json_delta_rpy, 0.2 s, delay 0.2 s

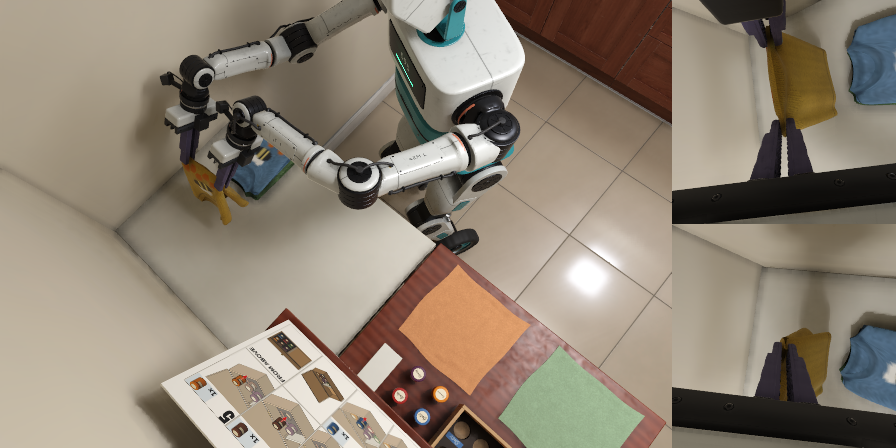R 731 -88 247, 51 24 -83, -71 -42 -56, 8. L 665 22 246, 58 10 -81, -71 -42 -56, 8. Base. Camera 443 635 1348, -1 -34 -94, -93 34 -11

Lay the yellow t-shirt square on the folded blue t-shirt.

{"right": {"position": {"x": 0.4, "y": 1.4, "z": -0.3}}, "left": {"position": {"x": -0.4, "y": 1.1, "z": 0.2}, "grip": 0.07}, "base": {"forward": 0.0, "left": 0.0, "turn_left": -0.1}}
